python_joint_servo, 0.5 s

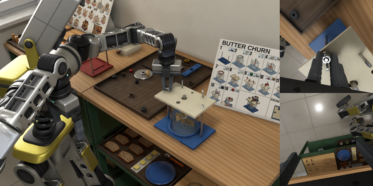R joints 117 57 -71 131 -50 109 -162, 249 -198 332, 0 0 -100, -91 41 0, 110. L joints 73 61 -61 111 87 -106 -32, 407 282 181, 0 0 -100, 98 18 0, 15. Torso joints 446. Base. Camera 756 -806 970, -33 75 -58, 93 35 -7
right.servo_j([2.033, 0.999, -1.235, 2.292, -0.868, 1.908, -2.831])
right.gripper.move(0.110)
left.servo_j([1.271, 1.059, -1.064, 1.938, 1.519, -1.851, -0.556])
left.gripper.move(0.015)
torso.move(0.446)
base.move(0.000, 0.000, 0.000)

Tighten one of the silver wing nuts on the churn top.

right.servo_j([2.030, 1.001, -1.238, 2.295, -0.872, 1.904, -2.832])
left.servo_j([1.249, 1.056, -1.040, 1.936, 1.509, -1.853, 0.201])
left.gripper.move(0.005)
torso.move(0.447)
